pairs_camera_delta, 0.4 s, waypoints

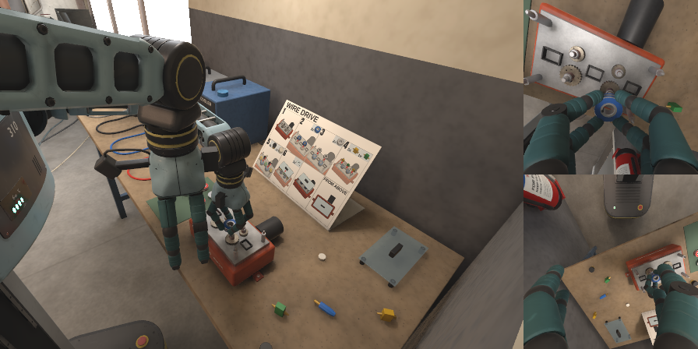R -116 72 411, -6 81 59, -29 -57 76, 112, tips 19 -66 131, 19 66 131, -19 66 131, -19 -66 131. L -75 123 671, -4 81 58, 89 30 -35, 12, tips 19 12 130, 19 -16 130, -19 -17 129, -19 10 130. Base. Camera 1456, 6 -81 -58

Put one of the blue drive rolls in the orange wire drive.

R: position x=+0 y=+0 z=+0 | L: position x=+1 y=+18 z=+17 rotation rx=+0.1 ry=+0.9 rz=-0.1 grip=-12 thumb thumb_x=-1 thumb_y=-9 thumb_z=-4 index index_x=+2 index_y=+21 index_z=-10 middle middle_x=+2 middle_y=+19 middle_z=-9 ring ring_x=+2 ring_y=-24 ring_z=-14
